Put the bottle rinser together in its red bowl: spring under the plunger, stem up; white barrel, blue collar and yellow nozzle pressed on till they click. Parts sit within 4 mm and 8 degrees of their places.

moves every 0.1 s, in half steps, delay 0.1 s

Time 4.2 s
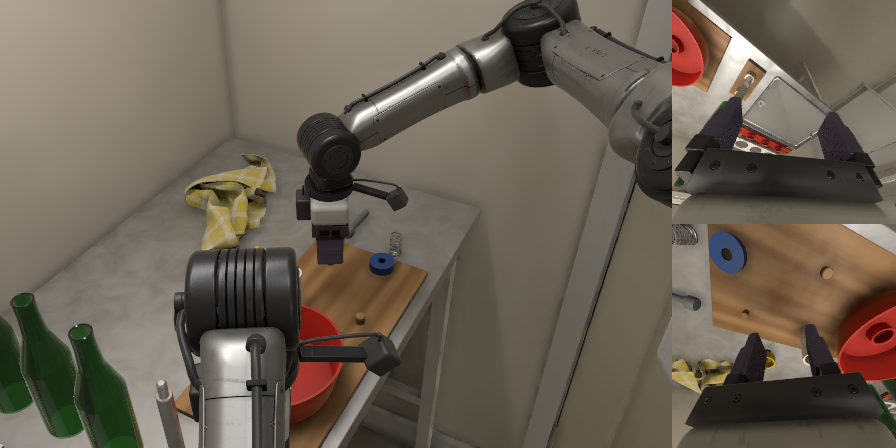C538 R502667452501600501504501400050e575591471 L488628335500600500502500400094e500605259

R497500500
R487500490
R473498481
R462498474
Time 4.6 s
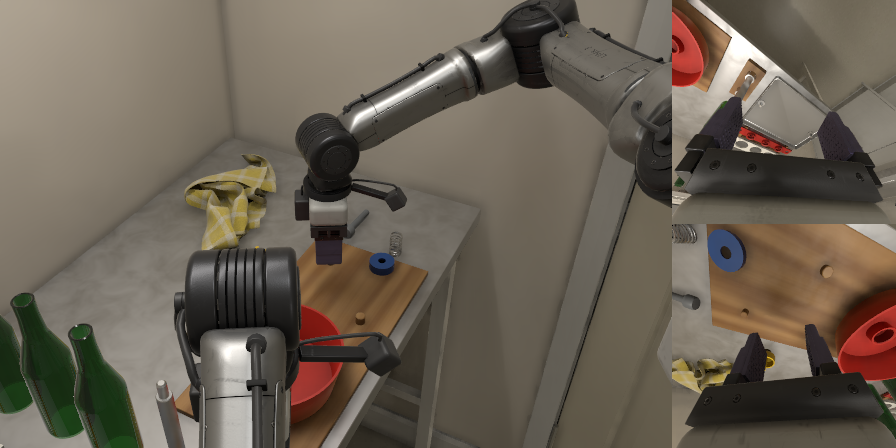C538 R500667451501600501504501400050e573594470 L488628335500600501502501400094e500605259

R459500474
R462500474
R468500478
R474500485
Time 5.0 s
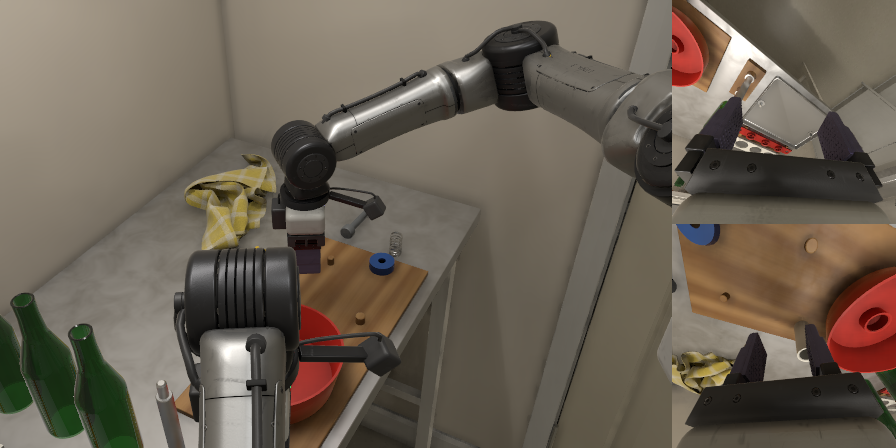C538 R492667445501600501504501400050e567601467 L488628335500600500502500400094e500605259

R482500489
R491500492
hold
hold
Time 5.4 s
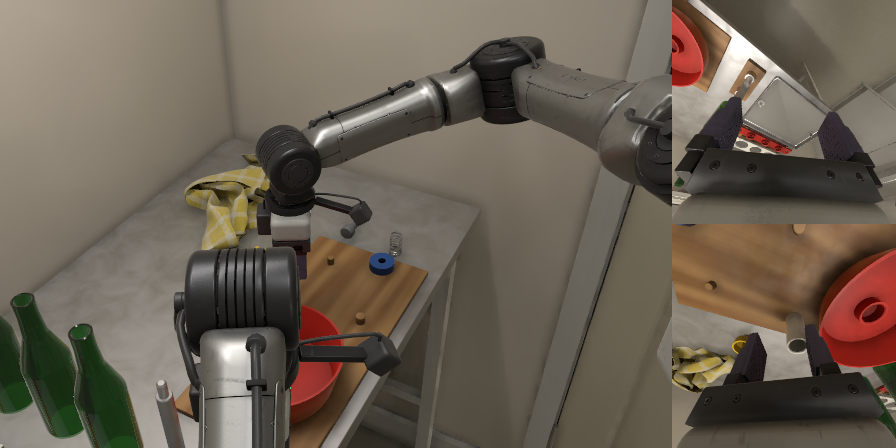C538 R488667443501600501504501400050e564604466 L488628335500600500502500400094e500605259

R500500500
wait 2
R497500500500508500500
R497500500500516500500
R496500498500520500500
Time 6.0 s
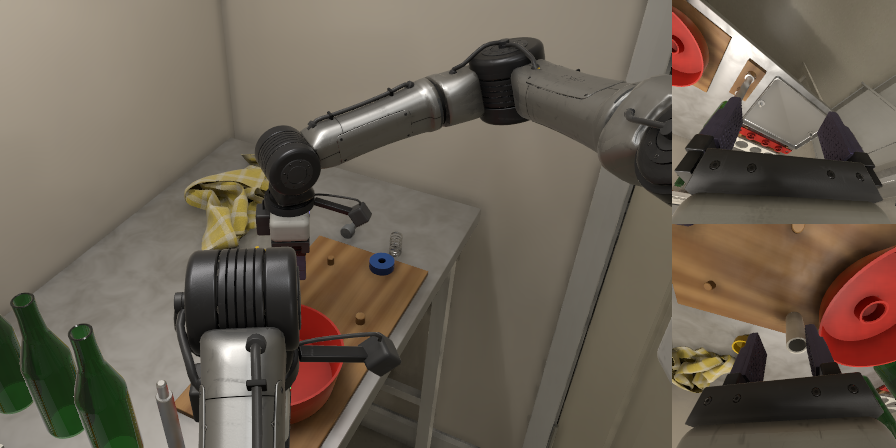C538 R488667443501600501500501400050e564604466 L488628335500600501502501400094e500605259

R497500497500522500500
R496500498500524500500
R496500498500524500500
R496500498500526500500
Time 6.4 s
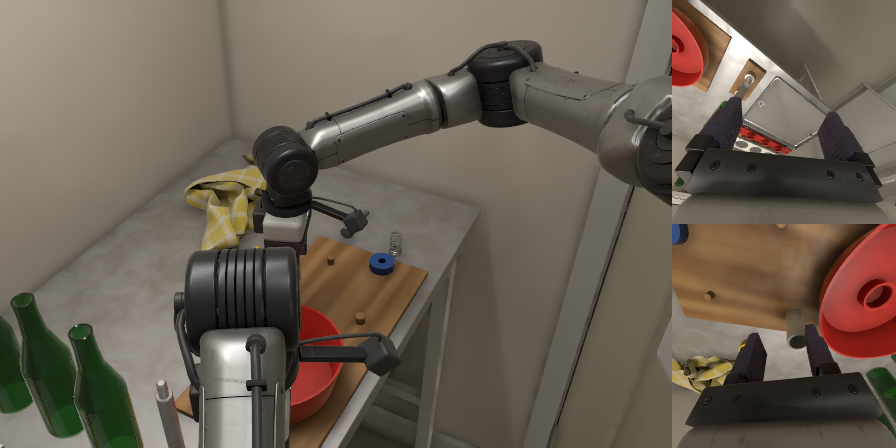C538 R487667443501600501483501401050e563605466 L488628335500600500502500400094e500605259

R496502498500526500500
R496502498500526500500
R496500498500528500500
R495498497500528500500
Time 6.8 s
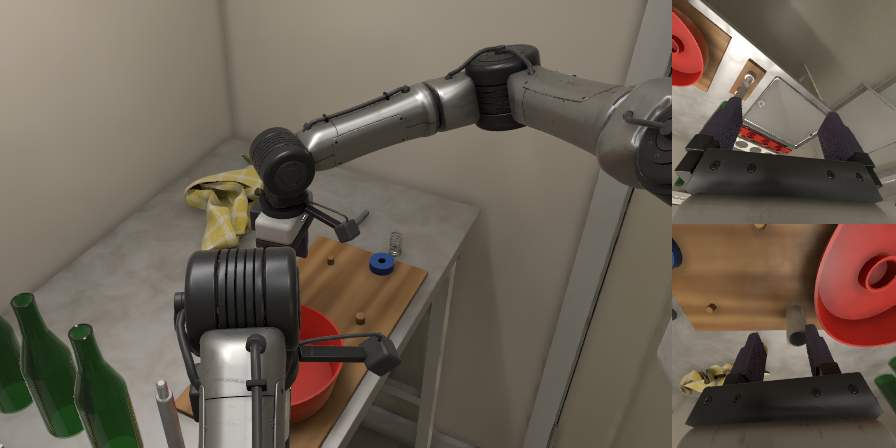C538 R486667442501600501464501407050e563606465 L488628335500600500502500400094e500605259

R495498497500528500500
R495500497500528500500
R495500497500528500500
R495500497500528500500
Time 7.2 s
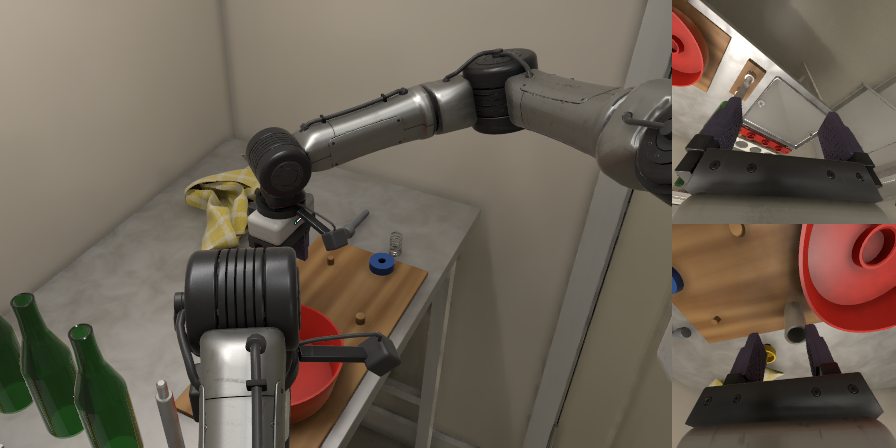C538 R485667441502600500444501417050e562607465 L488628335500600500502500400094e500605259

R496500498500528500500
R497500497500528500500
R497500497500528500500
R495500497500526500500
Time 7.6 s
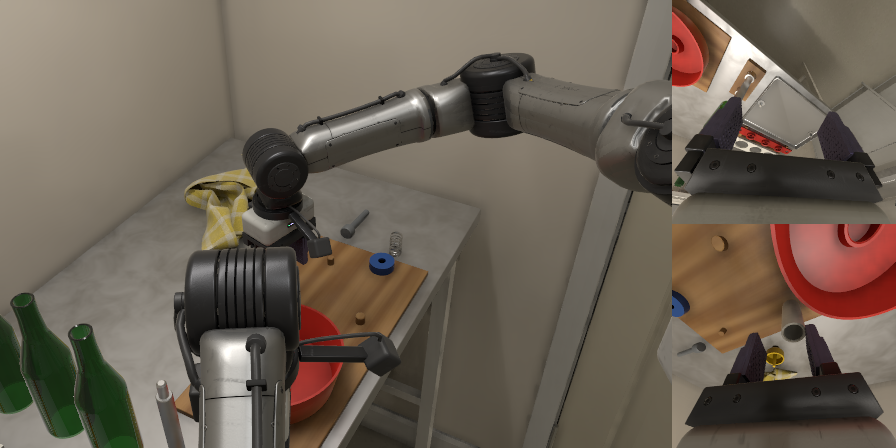C538 R484667441502600500430501429050e561608464 L488628335500600501502500400094e500605259

R496500498500524500500
R497500497500524500500
R497500497500524500500
R496500498500522500500
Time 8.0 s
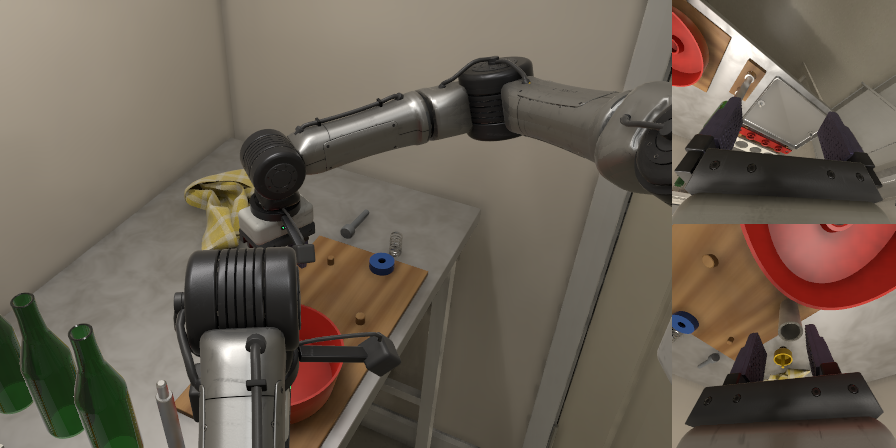C538 R484667440502600500416501446050e560609463 L488628335500600501502501400094e500605259

R496500498500520500500
R497500497500518500500
R497502497500518500500
R497502500500516500500
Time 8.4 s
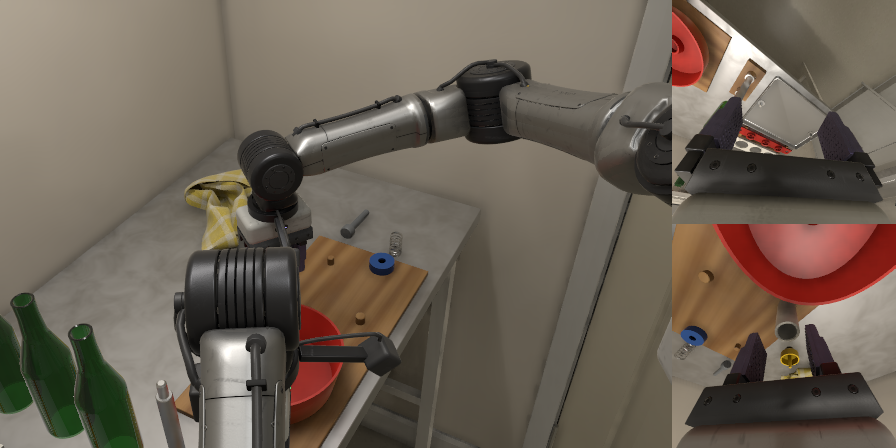C538 R483667439502600499409501459050e560610463 L488628335500600500502500400094e500605259

R497500500500512500500
R499500498501510502500
R497500497501508502500
R499500498500506500500
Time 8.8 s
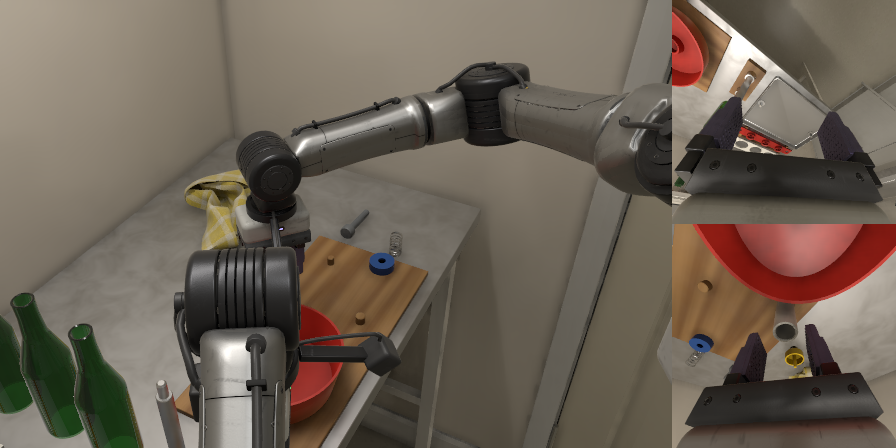C538 R482667439501600500405501468050e560611463 L488628335500600501502500400094e500605259

R497498500
R498500501500502500500
hold
hold
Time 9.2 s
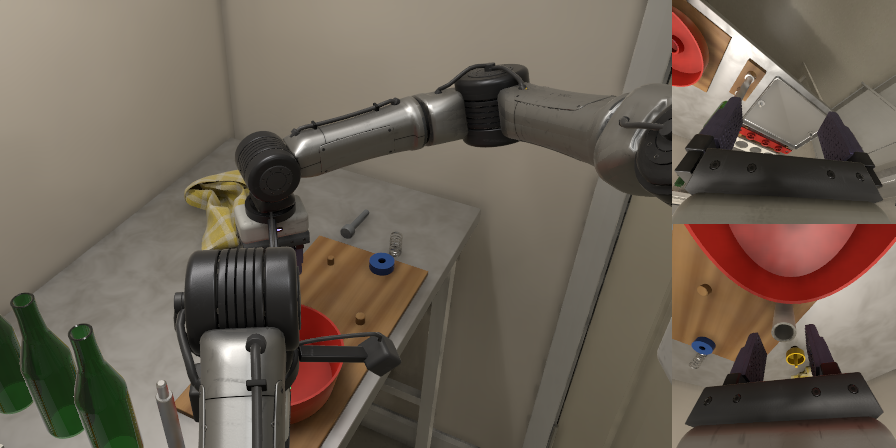C538 R482667439501600500405501470050e559611463 L488628335500600501502500400094e500605259

hold
R499516498
R499532498
R500542497
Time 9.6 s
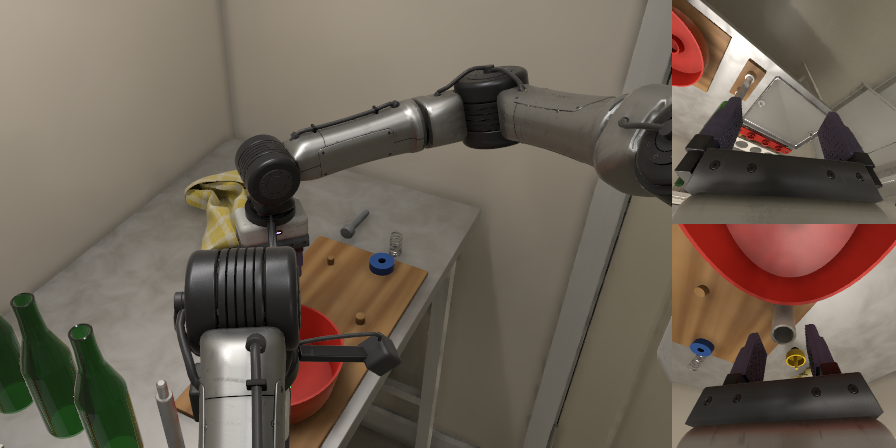C538 R482669439501600500405501470050e559612462 L488628335500600501502501400094e500605259

R500544500
R500536500
R501524502
R501512502
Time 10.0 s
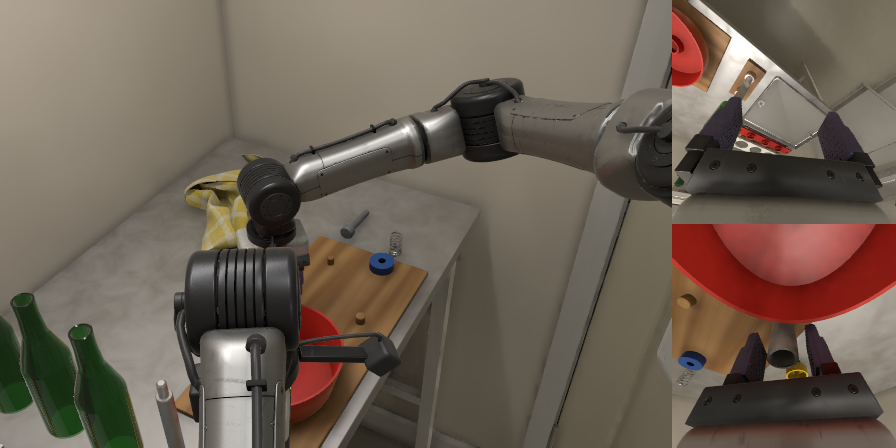C538 R482678439501600500405501470050e559616460 L488628335500600500502500400094e500605259

R500504500
hold
R500500500500500500460
R500500500500500500460
R500500500500500500460
hold
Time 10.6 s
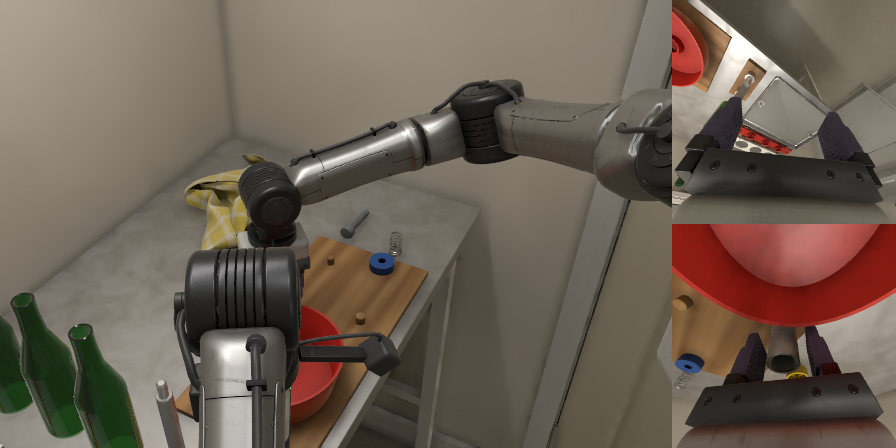C538 R482679439501600500405501470050e559616460 L488628335500600501502500400094e500605259

hold
R500500500500500500460
R500500500500500500465
hold
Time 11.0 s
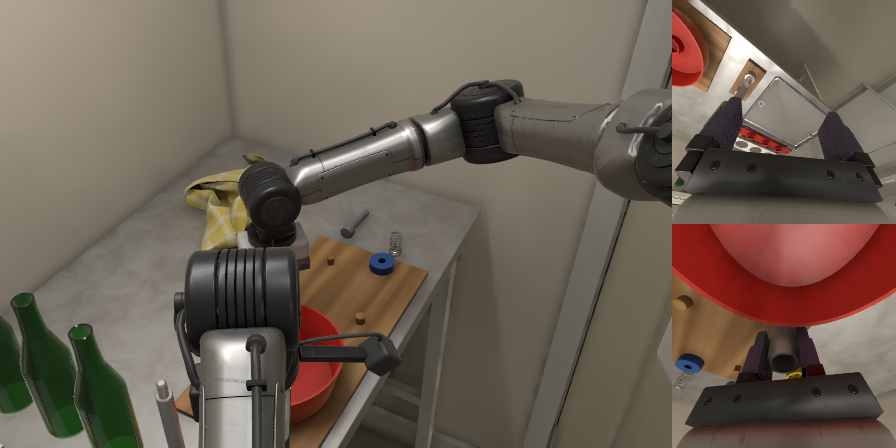C538 R482679439501600500405501470030e559616460 L488628335500600501502500400094e500605259

R500498500
R500490500
R500478500
R498462501
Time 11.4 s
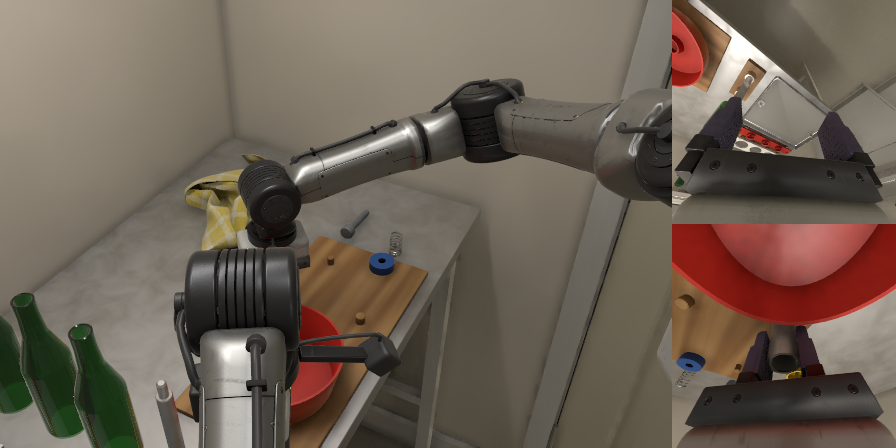C538 R482676439501600500405501470030e559615461 L488628335500600500502500400094e500605259

R498452501
R498460501
R500476500
R502490499
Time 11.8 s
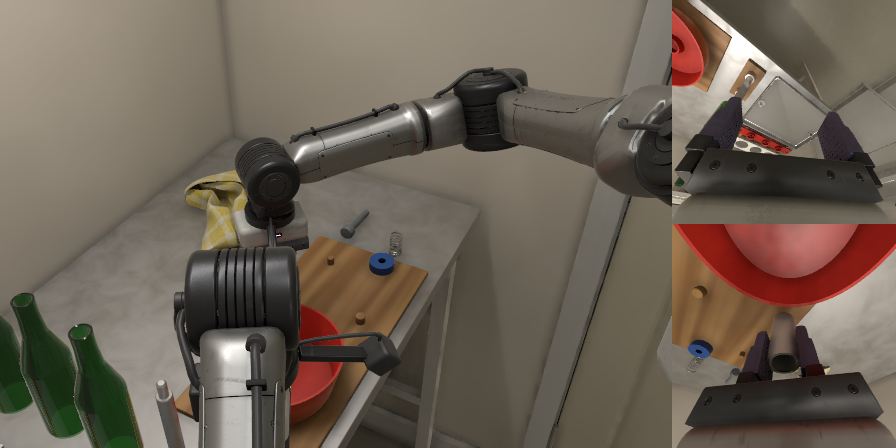C538 R482668439501600500405501470030e559612462 L488628335500600501502501400094e500605259

R500496500
hold
hold
R499474490
R500444479
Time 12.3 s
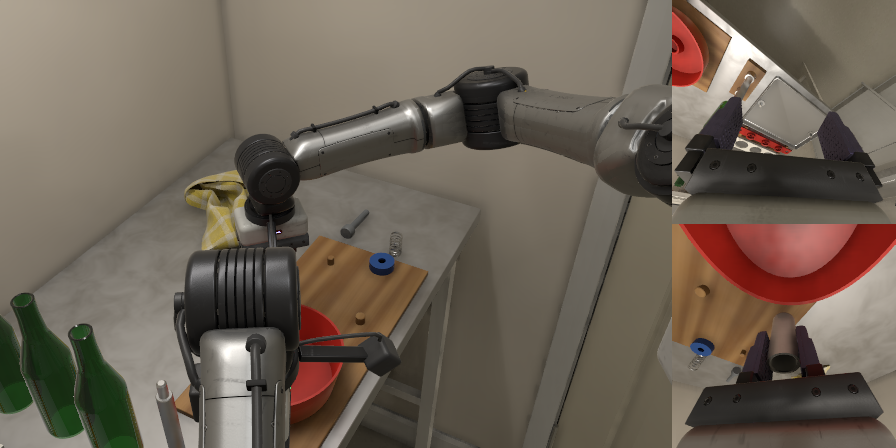C538 R482668439501600500405501470030e559612462 L488628335500600501502500400094e500605259

R500420469
R502412459
R503410448
R503418439e474488494
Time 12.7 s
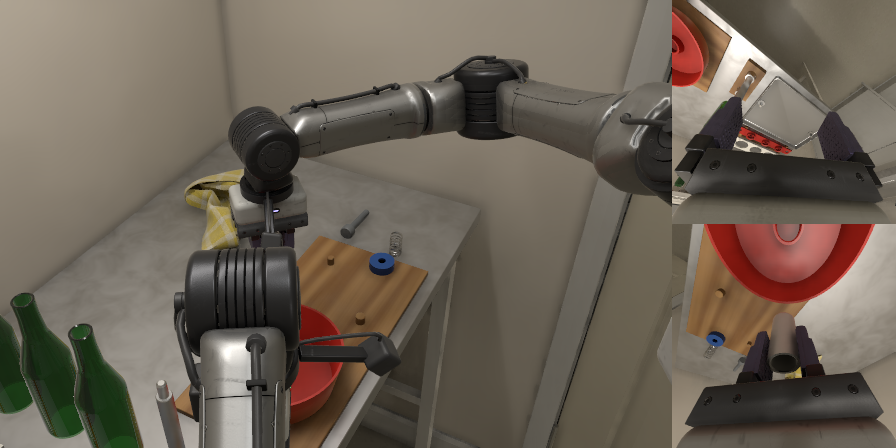C538 R482652433501600500405501470030e557608463 L488628335500600501502500400094e500605259

R504436428
R503460424
R501504428
R502546441
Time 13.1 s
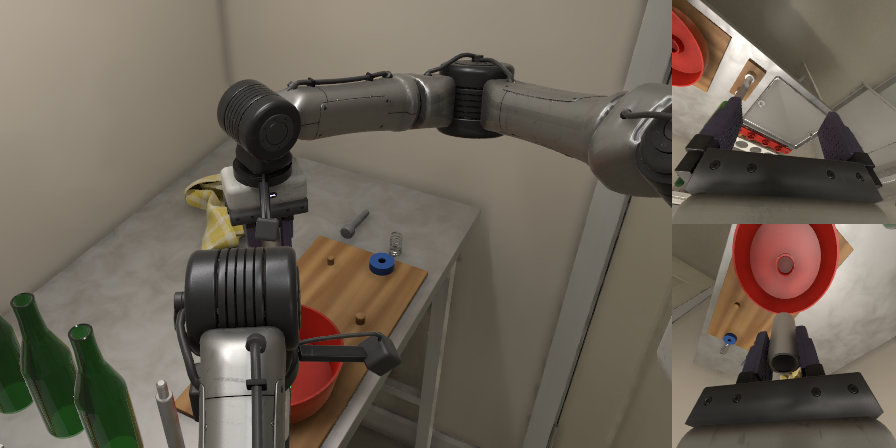C538 R483638416501600500405501470030e549610459 L488628335500600500502500400094e500605259

R502580459
R500596476
R502594487
R503582495
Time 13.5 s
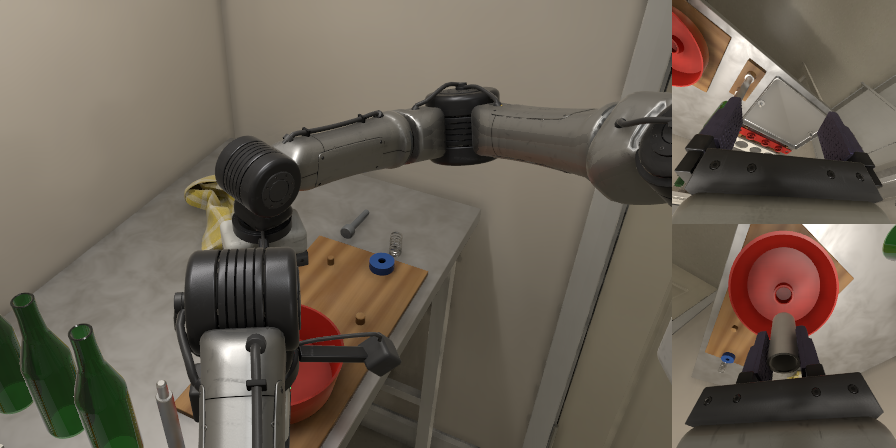C538 R483653408501600500405501470030e548616456 L488628335500600500502500400094e500605259

R503556497
R502534499
R499516498
hold
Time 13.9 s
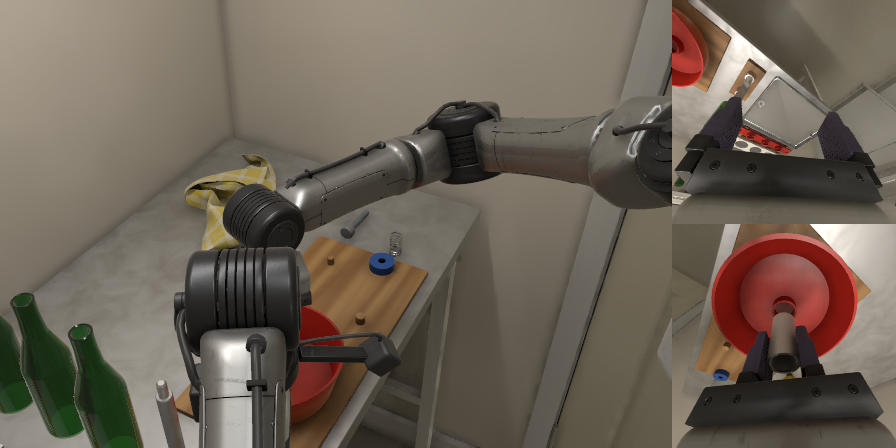C538 R483667407501600500405501470030e550621454 L488628335500600500502500400094e500605259

R500502500
hold
hold
hold
R500508503
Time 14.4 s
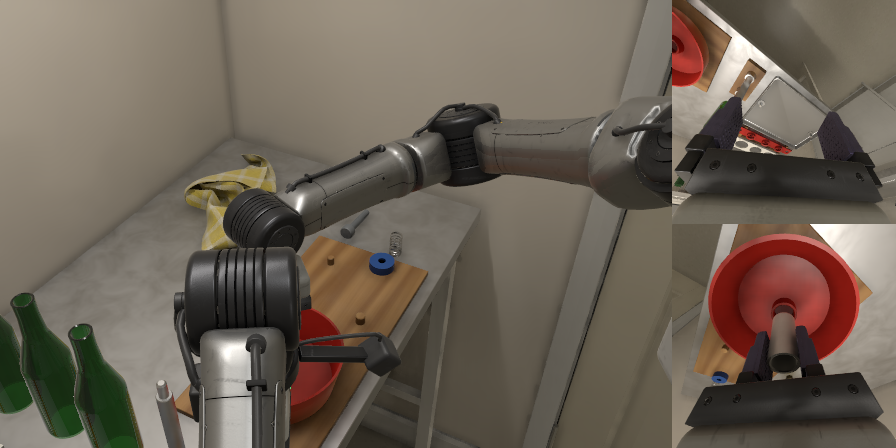C538 R483667407501600500405501470030e550622454 L488628335500600500502500400094e500605259

R498516504
R500520503
R500520500
R499516498
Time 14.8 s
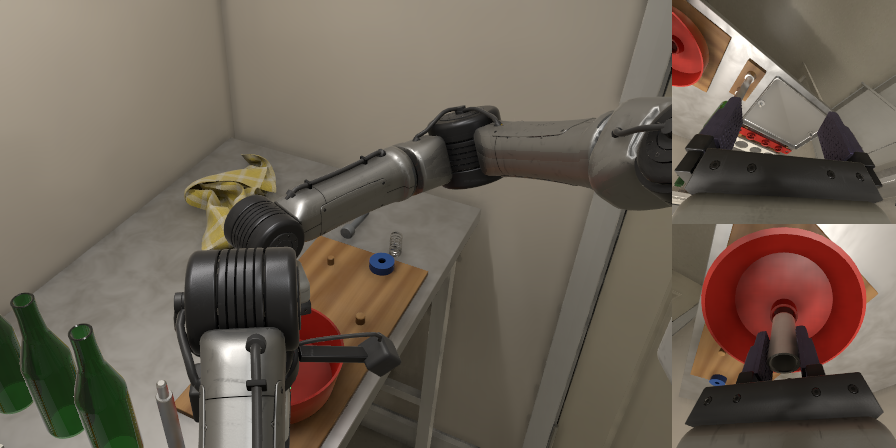C538 R483671408501600500405501470030e550623453 L488628335500600501502500400094e500605259

R499514498
R500518500
R501522502
R501520502
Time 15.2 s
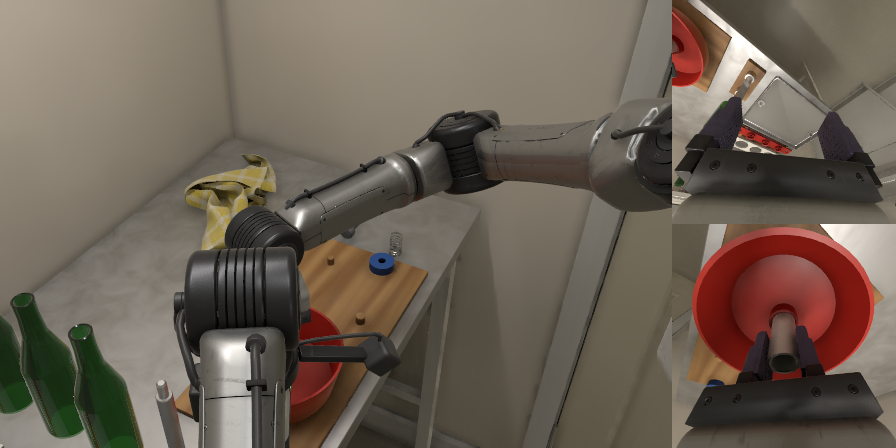C538 R483674408501600500405501470030e551624453 L488628335500600500502500400094e500605259

R500516500
R500514500
R500512500
R503512500
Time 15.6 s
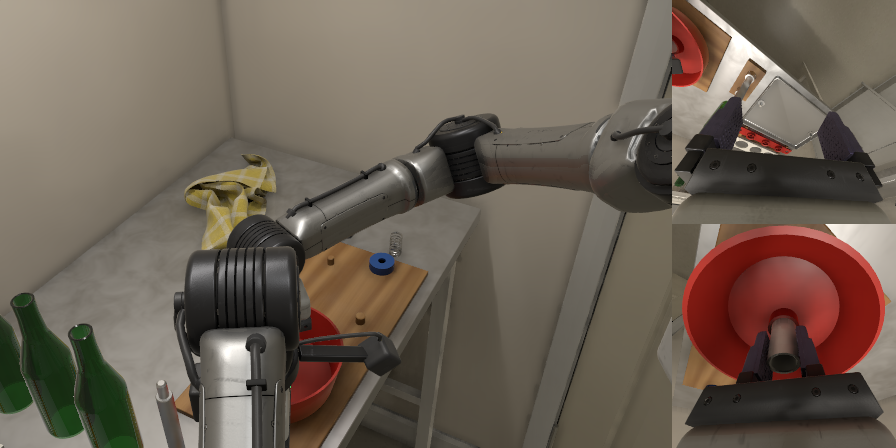C538 R483677408501600499405501470030e551625452 L488627335500600501502501400094e500605259

R503510500
R502504499
R502498499
R500494500
R500490500e497490505
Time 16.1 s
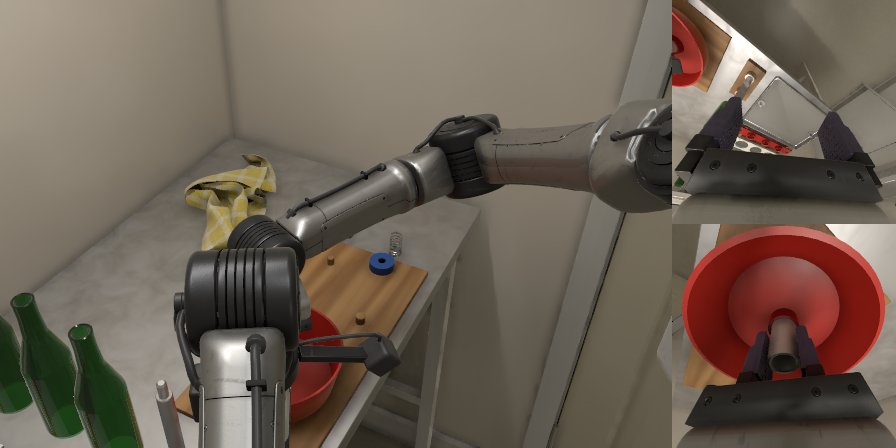C538 R483677407501600500405501470030e551625452 L488628335500600500502500400094e500606259

R498490501
hold
R499498498
hold
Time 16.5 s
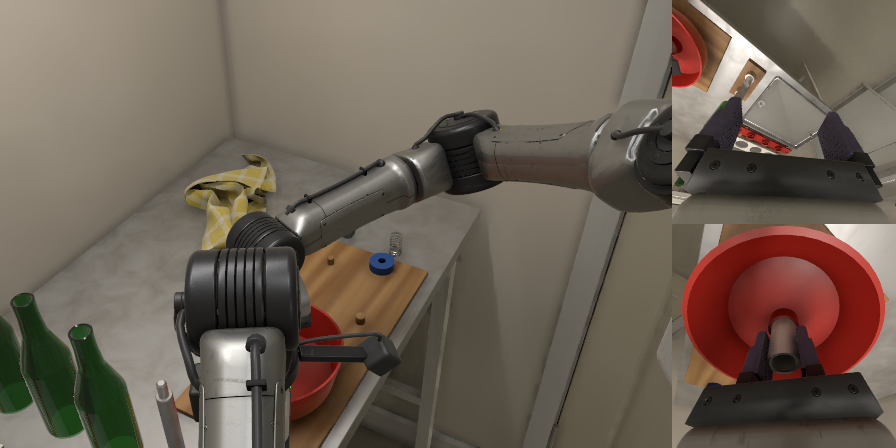C538 R483676408501600500405501470030e550624453 L488627335500600501502501400094e500606259

hold
hold
R500502500
R500506500
hold
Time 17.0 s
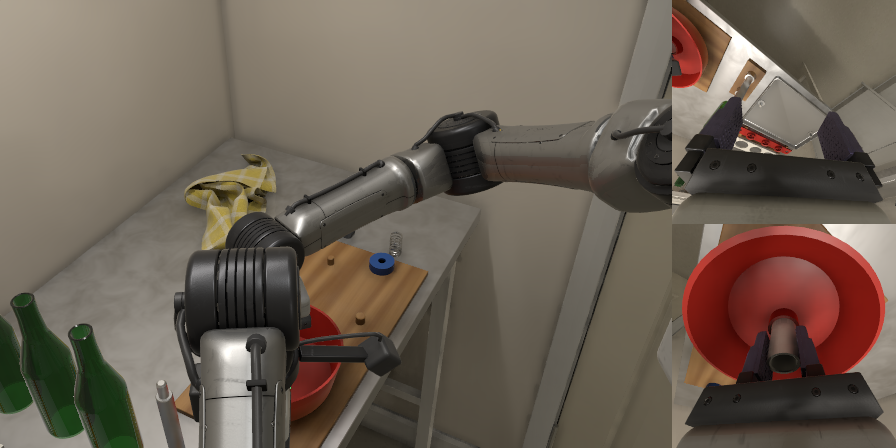C538 R483676407501600500405501470030e550624453 L488627335500600500502500400094e500606259

R500502500500500500517
hold
hold
hold
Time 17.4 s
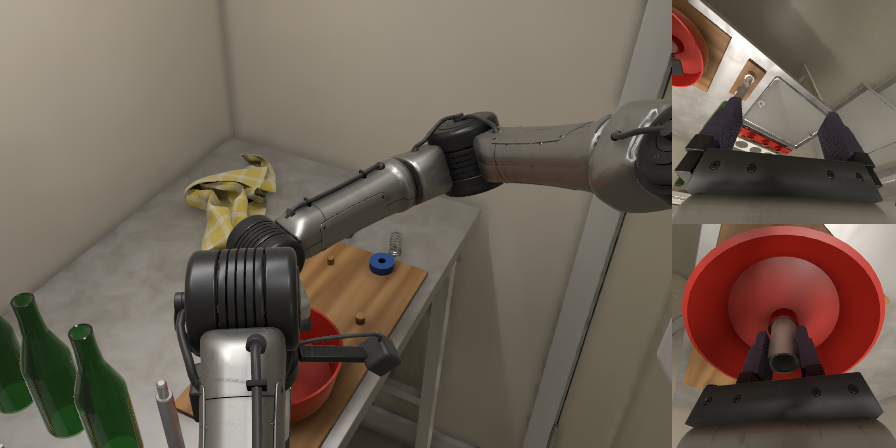C538 R483677407501600500405501470030e550625453 L488628335500600500502500400094e500606259

hold
hold
R501496502
R501476502
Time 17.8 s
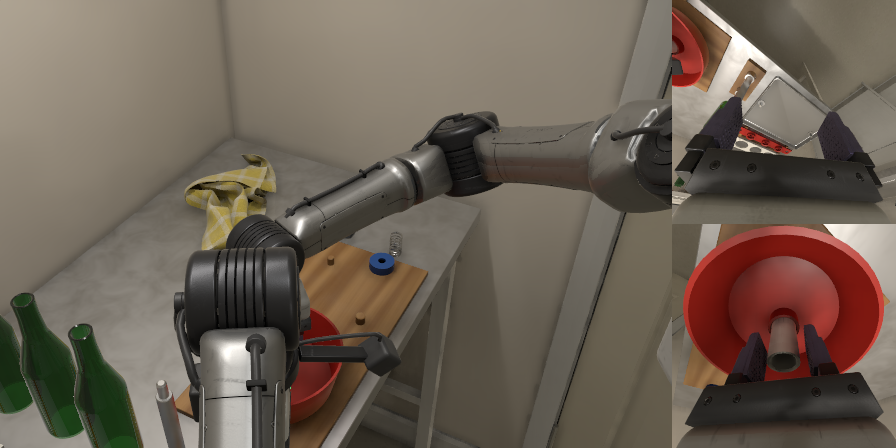C538 R483677407501600500405501470047e550624453 L488628335500600500502500400094e500606259

R503454503500500500493
R513450518500502500500
R527458540500506500500
R543472566500512500500
